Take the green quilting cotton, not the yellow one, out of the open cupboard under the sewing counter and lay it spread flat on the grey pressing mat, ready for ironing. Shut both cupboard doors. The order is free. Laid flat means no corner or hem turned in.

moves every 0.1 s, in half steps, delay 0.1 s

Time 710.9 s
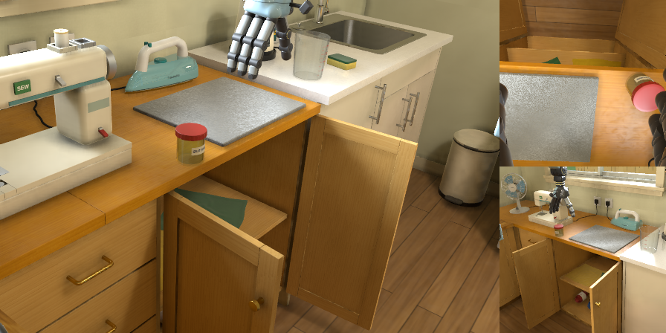C528 R517597558500600499441500420152t500408676i530590678m500590678r470590678e592447521

hold
R511506502503500504500
R523514504506502511500
R538524508507502519500
R551530512510502527500
R557536513515504530500
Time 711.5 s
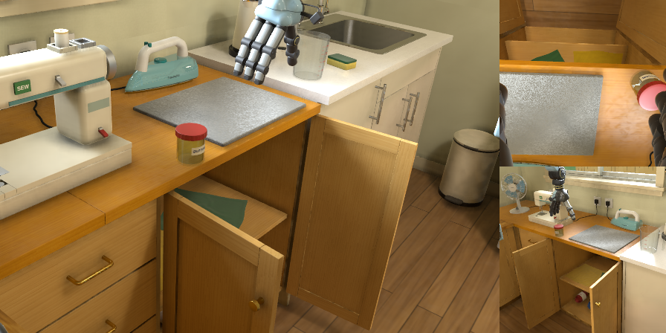C528 R524602560487599505440496420152t500408676i530590678m500590678r470590678e598444522

R561538512517504532500
R558538511517502532500
R559538513517502530500
R559540513519502529500
R556540509523504527500
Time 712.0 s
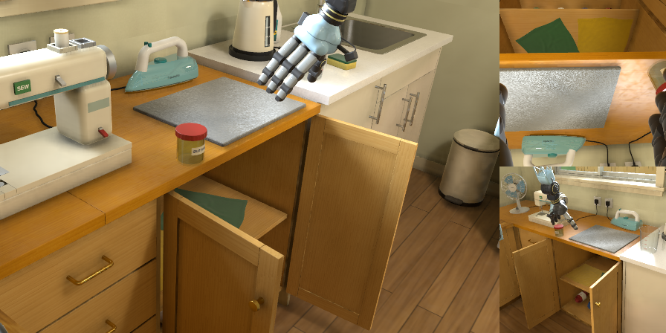C528 R539613564461589521439492421152t500408676i530590678m500590678r470590678e604443527

R554538509526506524500
R552536510526508522500e455546524
R548534510526508520500e457554533
R540530510521508515500
R527522504516508510500
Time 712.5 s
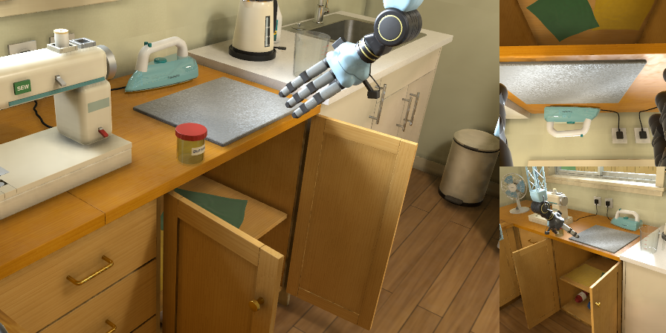C528 R552621567447574542435496424152t500408676i530590678m500590678r470590678e594454534

R512510500
hold
R502500502502500500500
hold
hold
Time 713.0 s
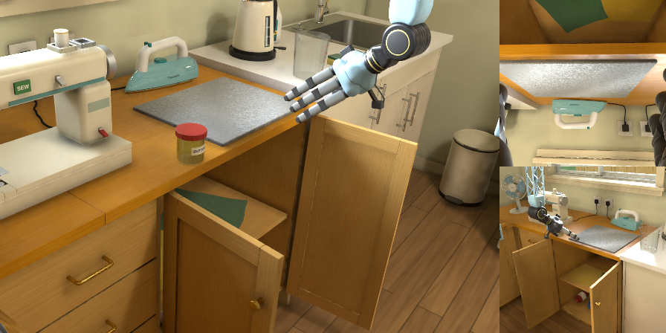C528 R554623567447571546434498425152t500408676i530590678m500590678r470590678e591457535

hold
R500504500
R500512500e500514502
R498520500e502520502
R500526500e504526499
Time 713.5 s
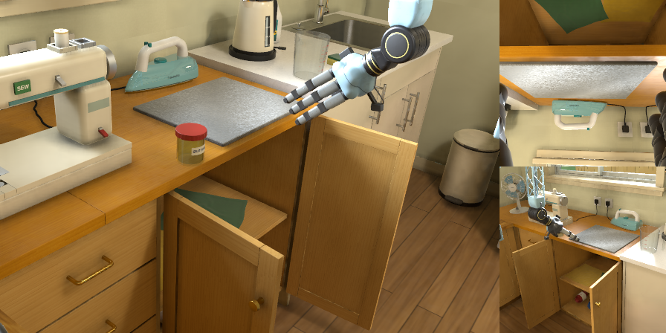C528 R554625567447571546434498425152t500408676i530590678m500590678r470590678e591460535

R500530500e502532498
R500538500e500540500
R500544500e496546503
R500550500e493552505
R500546500e496546503
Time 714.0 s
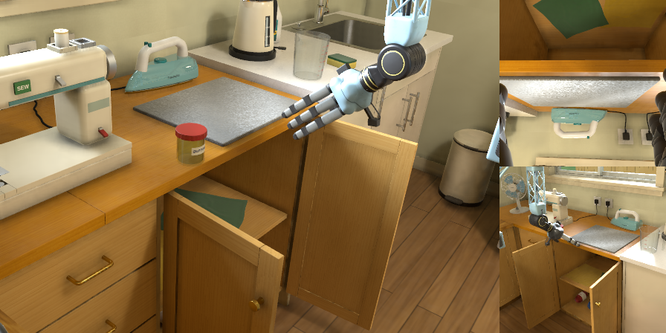C528 R554636567446571546434498425152t500408676i530590678m500590678r470590678e590471536

R500542500e500542500
R502542500e500544500
R502542500e500544500
R500542500e500542500
R500542500e500542500
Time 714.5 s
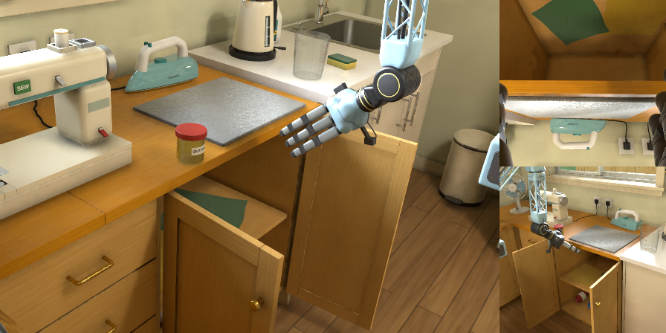C528 R554648567447571546434498425152t500408676i530590678m500590678r470590678e590483536

R500542500e500544500
R500540500e500540500
R500538500e500538500
R500536500e500538500
R500538500e500538500
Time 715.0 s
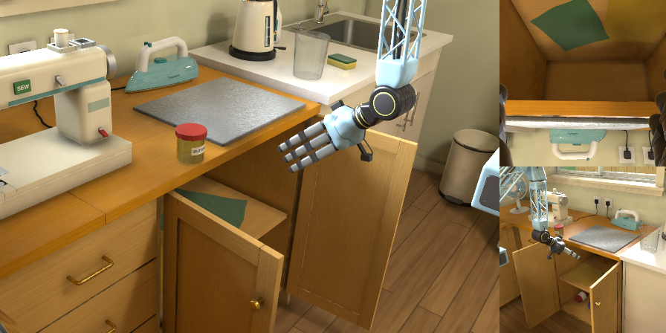C528 R554659567447571546434498425152t500408676i530590678m500590678r470590678e590494536

R500538500e500540500
R500538500e500540500
R500538500e500538500
R502538500e500540500
R502538500e500540500
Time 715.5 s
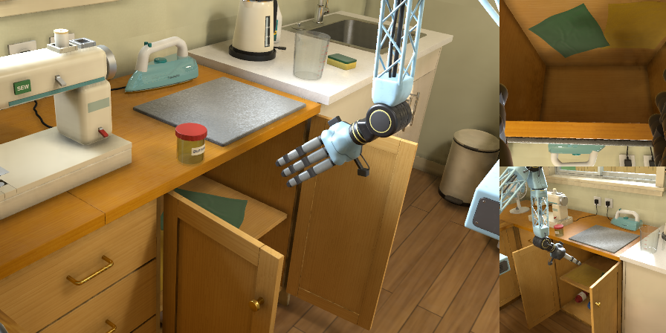C528 R554670567447571546434498425152t500408676i530590678m500590678r470590678e590505536

R500536500e502536498
R500538500e500540500
R500536500e502538500
R500538500e500540500
R500538500e500540500
